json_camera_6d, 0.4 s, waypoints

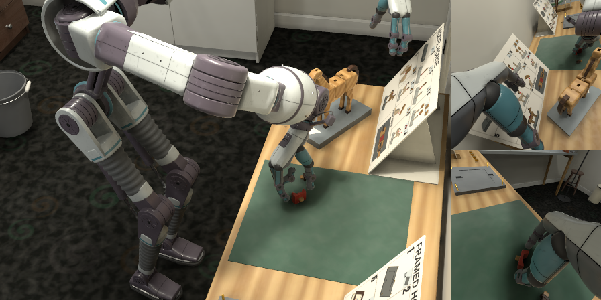R 196 107 1750, 31 87 39, -89 41 -21, 33, tips 21 21 153, 22 95 155, 9 54 93. L 473 -338 1905, -16 74 65, -29 -66 69, 119, tips 21 14 152, 30 -130 154, 6 -130 154. Camera 1290, -7 -75 -66
{"right": {"position": [0.196, 0.107, 1.750], "rotation": [0.340, 0.285, -0.896, -0.889, 0.408, -0.208], "gripper": 0.033, "thumb": [0.021, 0.021, 0.153], "index": [0.022, 0.095, 0.155], "middle": [0.009, 0.054, 0.093]}, "left": {"position": [0.473, -0.338, 1.905], "rotation": [-0.944, 0.080, -0.320, -0.290, -0.664, 0.689], "gripper": 0.119, "thumb": [0.021, 0.014, 0.152], "index": [0.030, -0.130, 0.154], "middle": [0.006, -0.130, 0.154]}}

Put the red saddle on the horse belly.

{"right": {"position": [0.196, 0.107, 1.750], "rotation": [0.340, 0.284, -0.896, -0.889, 0.407, -0.208], "gripper": 0.022, "thumb": [0.022, 0.029, 0.153], "index": [0.023, 0.087, 0.155], "middle": [0.009, 0.054, 0.093]}, "left": {"position": [0.473, -0.338, 1.905], "rotation": [-0.944, 0.080, -0.320, -0.290, -0.664, 0.689], "gripper": 0.119, "thumb": [0.021, 0.013, 0.152], "index": [0.030, -0.130, 0.154], "middle": [0.006, -0.130, 0.154]}}
